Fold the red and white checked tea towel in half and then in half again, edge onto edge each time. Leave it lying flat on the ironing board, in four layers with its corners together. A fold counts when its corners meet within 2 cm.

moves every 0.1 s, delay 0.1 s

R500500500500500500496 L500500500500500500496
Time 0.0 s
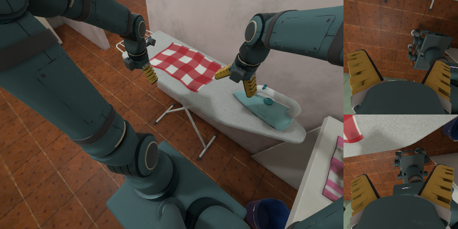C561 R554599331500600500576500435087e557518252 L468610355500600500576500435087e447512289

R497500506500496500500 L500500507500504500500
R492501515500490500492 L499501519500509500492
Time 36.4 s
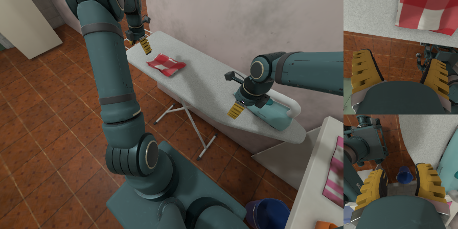C561 R560614316500600500565500576051e572520246 L457619412499600500575501434081e459535335

hold
hold
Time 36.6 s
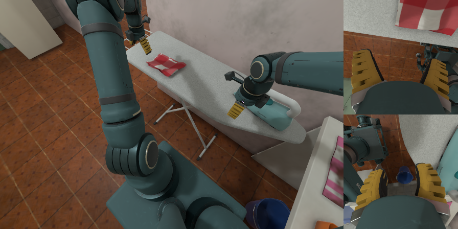C561 R560614316500600500565500576051e572520246 L457619412499600500575501434081e459535335

done
